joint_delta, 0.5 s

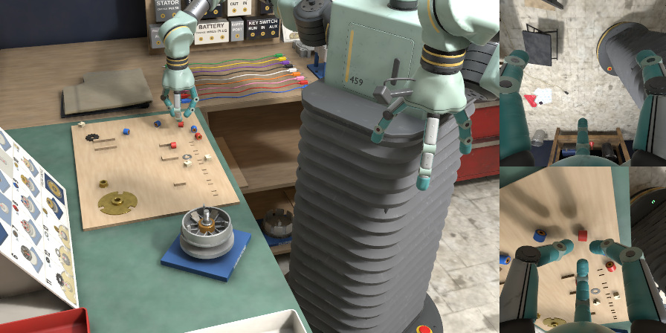R joints 66 108 -89 120 -117 79 69, 224 -542 837, 1 0 -100, -22 98 0, 25, tips 0 -23 146, 17 9 146, -17 9 146. L joints 128 53 -99 110 -107 128 -77, 401 271 1133, 0 0 -100, 0 -100 0, 142, tips 0 82 147, 71 -41 147, -71 -41 147. Torso joints 327. Base. Camera 1159 588 1601, -62 -57 -54, -68 73 2

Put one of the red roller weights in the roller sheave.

R497505486493501480497504t500500501i503502501m497502501 B500500500
